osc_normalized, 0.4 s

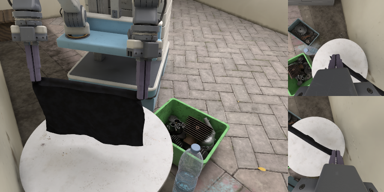R 879 -5 604, 38 12 -92, 46 -89 8, 2. L 880 306 605, 39 8 -92, 63 -75 20, 2. Camera 1322 392 960, -77 -14 -62, -21 98 4

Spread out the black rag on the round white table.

[0.000, 0.002, 0.003, 0.000, 0.000, 0.000, 0.97, 0.001, 0.002, 0.003, 0.000, 0.000, 0.000, 1.00]
